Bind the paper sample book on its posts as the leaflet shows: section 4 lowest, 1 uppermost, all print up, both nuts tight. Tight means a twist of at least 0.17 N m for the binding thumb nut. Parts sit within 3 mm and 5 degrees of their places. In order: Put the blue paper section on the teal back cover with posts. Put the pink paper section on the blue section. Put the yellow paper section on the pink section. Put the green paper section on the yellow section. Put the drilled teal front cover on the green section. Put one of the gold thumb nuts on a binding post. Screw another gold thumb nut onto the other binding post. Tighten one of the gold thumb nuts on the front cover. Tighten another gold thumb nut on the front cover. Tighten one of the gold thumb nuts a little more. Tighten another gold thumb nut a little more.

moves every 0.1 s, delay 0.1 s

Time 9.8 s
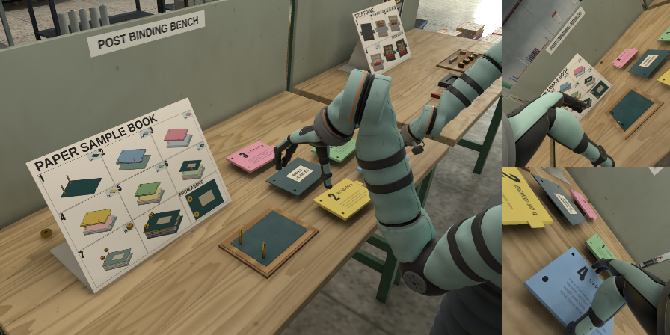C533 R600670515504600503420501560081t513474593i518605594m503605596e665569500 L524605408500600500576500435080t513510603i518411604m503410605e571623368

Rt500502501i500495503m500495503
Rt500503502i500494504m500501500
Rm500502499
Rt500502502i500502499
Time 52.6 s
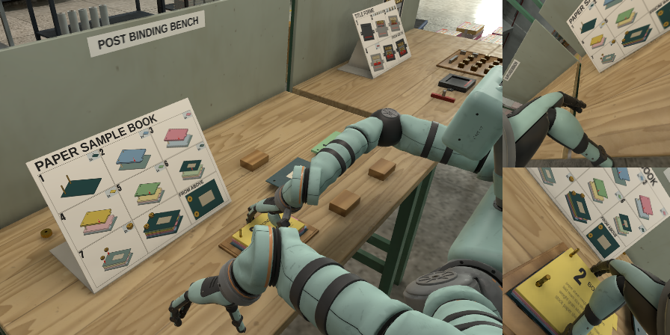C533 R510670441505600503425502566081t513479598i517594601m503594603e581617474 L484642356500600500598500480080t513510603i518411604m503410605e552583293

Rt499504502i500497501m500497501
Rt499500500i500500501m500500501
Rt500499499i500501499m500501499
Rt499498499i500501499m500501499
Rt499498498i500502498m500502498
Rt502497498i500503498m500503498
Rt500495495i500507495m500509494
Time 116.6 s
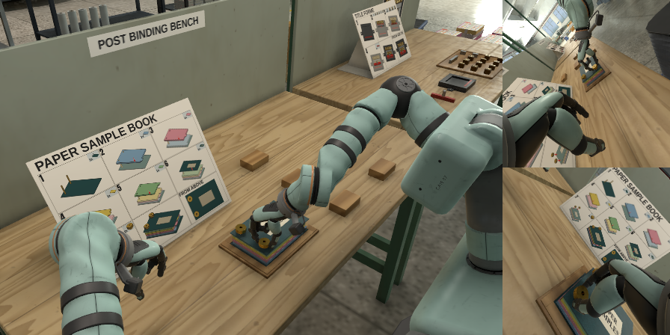C533 R508662423500600498417501556010t512524604i513555605m506537555e581591460 L456646379500600500456500410028t512489605i513433605m505463562e474622296

R501498500502555499500
R501498500502555500500
R502497500501552500500
R502497500501533500500
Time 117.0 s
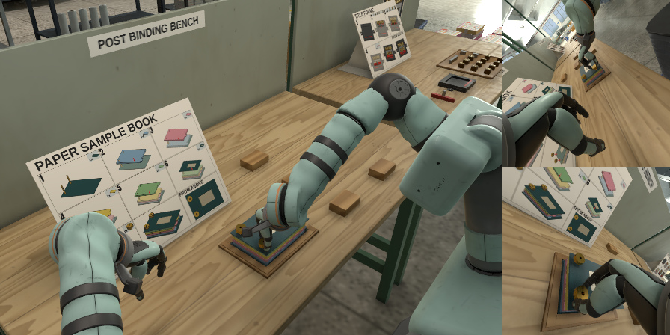C533 R508662423500600499486501599010t512523604i513555604m506537553e568581437 L456646379500600500456500410028t512489605i513433605m505463562e474622296

R501498500501512500500
Rt501509498i501492499m500501499
Rt502505499i501496500
Rt501503499i500497499m500500501
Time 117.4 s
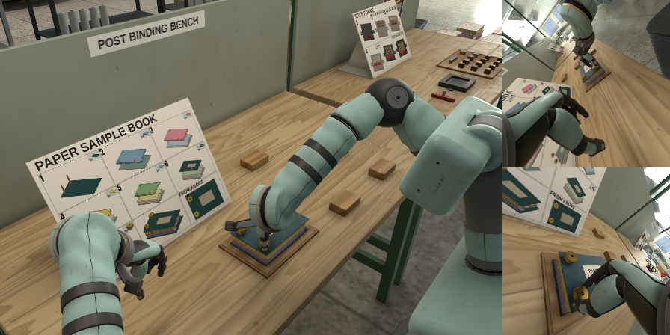C533 R508662423499600500506500600010t512523604i513555605m506537553e564580430 L456645379500600500456500410028t512489605i513433605m505463562e474622297

Rt500501500i500499499m500500501
R501498500500498500500t499500500i500500499m500499500
R502498500500493500500t500499500i500501500
R502498500500485500500t500499500i500501500
R502499500500470500500t500498500i500502500
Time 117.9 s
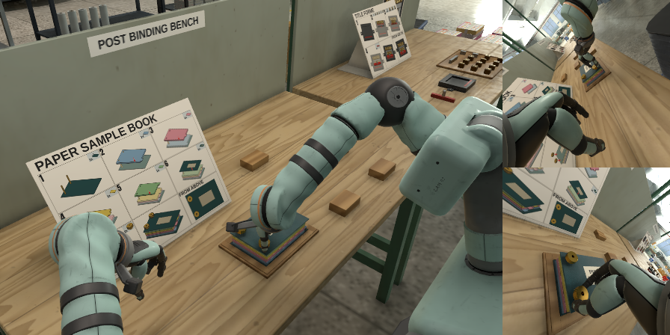C533 R508662423500600500501500600012t512522605i513557605m506537553e565580430 L456646379500600500456500410028t512489605i513433605m505463562e474622296

R501499500500455500500t500497500i500503500
R501499501500448500500t500496500m500500502
R501499500499446500500t501497500m500500505
R502499500499446500500
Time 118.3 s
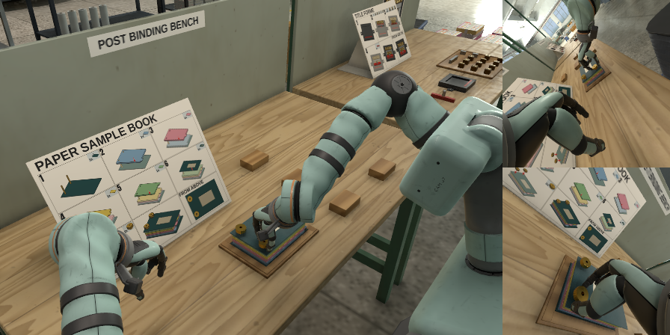C533 R508662423500600501443500582016t512519605i512559605m506537553e573583447 L456645379500600501456500410028t512489605i513433605m505463562e474622296

R502498500500447501500i500501501m500500505
R502498500499447501500m499500505
R501499500499446500500i500501500
R501499501499447500500
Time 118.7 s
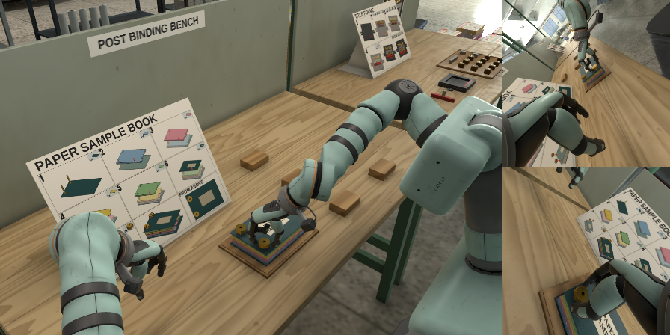C533 R508662423501600501401500514018t513518605i512561606m506536560e586596466 L456645379500600500456500410028t512489605i513433605m505463562e474622296

R501499501499449500500m500500501
R500499500499448500500
R500499500498447500500
R501498499498447500500
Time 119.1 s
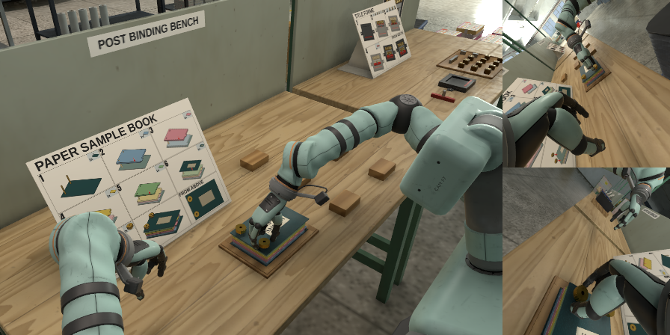C533 R508662423501600502415502447019t513517605i513561605m505536562e589609472 L456645379500600500456500410028t512489605i513433605m505463562e474622296

R502498499499447500500
R502499498499460499500
R501499498499476499500
R501498499499489500500
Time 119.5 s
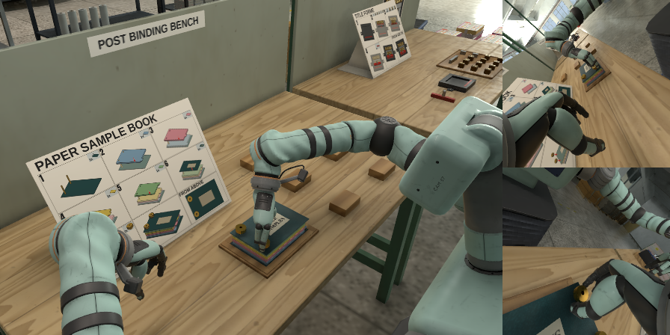C533 R508662423500600501483501402019t513517605i513561605m505536562e579620468 L456646379500600500456500410028t512489605i513433605m505463562e474622296

R502498499500497500500
hold
hold
hold
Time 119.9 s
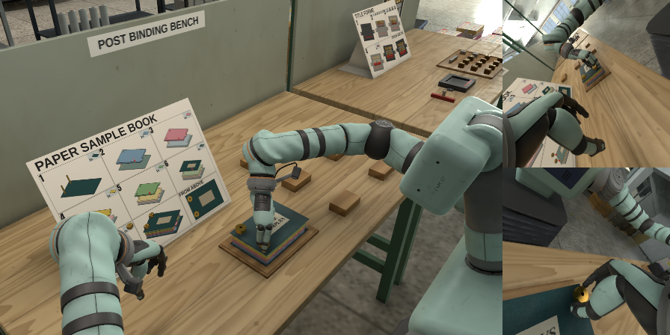C533 R508662423500600500493500400019t513517605i513561605m505536562e577621467 L456646379500600500456500410028t512489605i513433605m505463562e474622296

hold
Rt500502500i500499500
R502498500500501500500t500506500i500496500
R502498500500503500500
R501498500500506500500t500505500i500496500
R501498500500512500500t500499500i500495500e507497504
